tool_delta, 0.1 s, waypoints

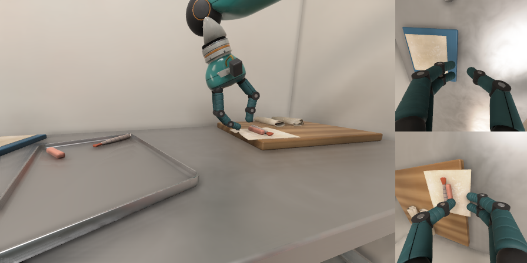R 105 50 372, 40 91 7, -90 40 -15, 20, tips 0 -19 145, 12 18 147, -12 18 147. L -420 19 204, -6 98 18, 29 19 -94, 21, tips 0 20 145, 12 -19 146, -12 -18 147. Base. Head -18 12. Camera 955, 0 21 98, 100 0 0

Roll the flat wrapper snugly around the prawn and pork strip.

R501510504509500500499t500500500i500499500m500500500 L500500500500500501501t500500500i500500500m500500500 B500500500
